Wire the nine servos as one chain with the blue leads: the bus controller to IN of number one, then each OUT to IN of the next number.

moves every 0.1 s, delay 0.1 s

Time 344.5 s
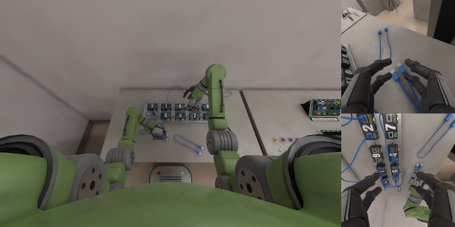C561 R524645350461592500497498400079t518452647i518548647m482548646r482452647e545610277 L482693313569563465435533432027t519521647i518478646m482478646r482521647e444624264 E500560

hold
hold
hold
L503498499504503500500
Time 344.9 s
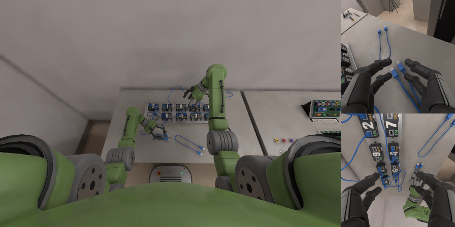C561 R526645349461592499497498400079t518452647i518548647m482548646r482452647e549610275 L484693312569563465435534432027t519521647i518478646m482478646r482521647e447624262 E500560

L502499501509507500500
L502499502515512500500
L503498503519516500500
L504497503521519500500
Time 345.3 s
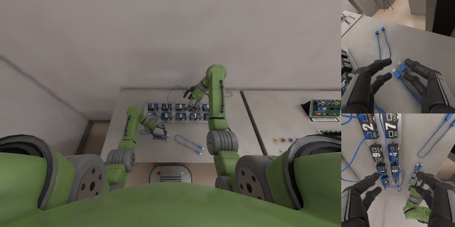C561 R525645349461592500497498400079t518452647i518548647m482548646r482452647e548610275 L484693313566567466429542444027t519521647i518478646m482478646r482521647e447625261 E500560

L505497502521520501500
L506497501521520501500
Rt500502500i500498500m500497500r500503500 L506497501520521501500
Rt500508500i500492500m500491500r500508500 L505498500519522502500
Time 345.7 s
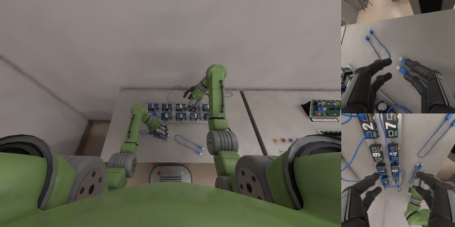C561 R525645349461592499497498400079t518452647i518548647m482548646r482452647e548610275 L486692314556578471417553482027t519521647i518478646m482478646r482521647e449627257 E500560

Rt500511500i500489500m500488500r500512500 L505498500518523503500
Rt500510500i500488500m500488500r500512500 L506498500517523503500
Rt500510500i500488500m500488500r500512500 L506498499517523502500
Rt500512500i500488500m500488500r500512500 L506499498516524503500
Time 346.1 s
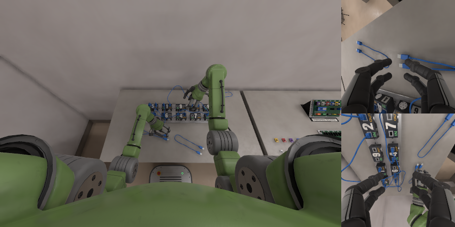C561 R525645349461592499497498400060t518462647i518538647m482538646r482462647e548610275 L488692315544587477417549526027t519521647i518478646m482478646r482521647e450628253 E500560

Rt500512500i500488500m500488500r500512500 L506499498515524504500
Rt500504499i500494499m500495499r500505499 L506499498514525504500
Rt500514495i500479493m500480494r500521493 L505500497513526505500
Rt500504500i500496500m500497500r500503500 L505500497512526505500
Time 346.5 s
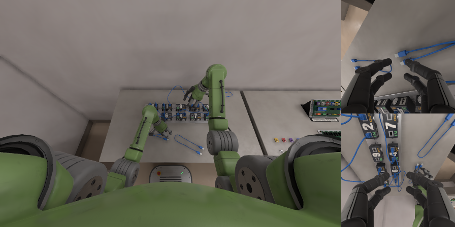C561 R525645349461592500497498400034t518475647i518525647m482525646r482475647e548610275 L490692315532593483432535564027t519521647i518478646m482478646r482521647e450630250 E500560

Rt500508499i500490498m500491498r500510498 L505500497511526505500
Rt500515495i500481493m500481493r500519493 L505500497511526506500
Rt500497501i500505502m500504502r500495502 L505501496510526507500
L504502496509527507500
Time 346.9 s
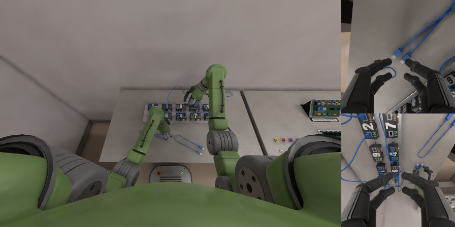C561 R525645349461592499497498400009t518486644i518511643m482512643r482489643e548610275 L492692314519598490461516591027t519521647i518478646m482478646r482521647e451631248 E500560

Rt500489504 L503502496508527507500
L503503496506527508500
Ri500502500 L503503497505525508500
L503505500504517505500
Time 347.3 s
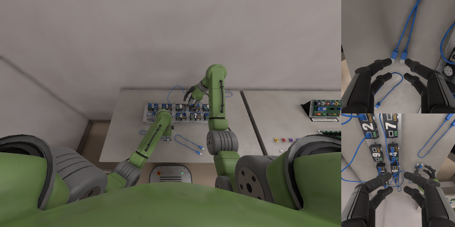C561 R525645349461592500497498400026t518479647i518521647m482521647r482479647e548610276 L493693313505600497500503600027t519521647i518478646m482478647r482521647e452632248 E500560

L505506504502507502500
L504505504500502501500
L502503502
L501502500
